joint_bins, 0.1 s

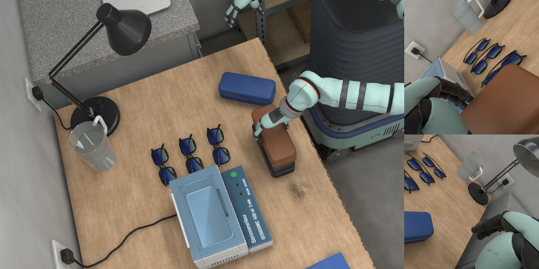R joints 118 33 -92 110 -139 93 -101, 465 44 225, 0 0 -100, 100 0 0, 81, tips 13 -10 103, 18 89 104, 3 89 105. L joints 31 80 -24 110 77 -69 58, 521 380 129, 0 0 -100, -100 1 0, 68, tips 13 5 105, 18 -76 105, 3 -77 105. Torso joints 204. Camera 728 1006 1359, -1 -49 -87, -94 30 -16

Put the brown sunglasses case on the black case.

128 128 128 128 128 128 128 255 128 128 128 128 128 128 128 128 128 128 128 128 128 128 128 128 169 128 128 128 128 128 128 128 128 128 128
